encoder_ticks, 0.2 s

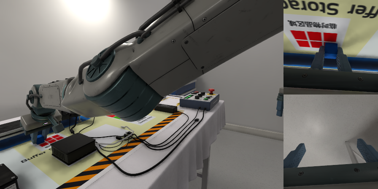R joints 25 0 89 0 -114 0, 599 -239 30, 0 0 -100, 0 100 0, 110. L joints 33 48 36 35 -49 8, 598 853 20, 41 38 -83, -69 73 0, 24. Torso joints 726. Camera -12 560 289, 97 -15 -20, -16 -99 -3
2330,2048,3064,2048,750,2048,110,2429,2597,2455,2444,1493,2135,24,726

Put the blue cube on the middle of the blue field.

2330,2049,3065,2048,750,2048,110,2395,2616,2535,2448,1447,2178,14,726
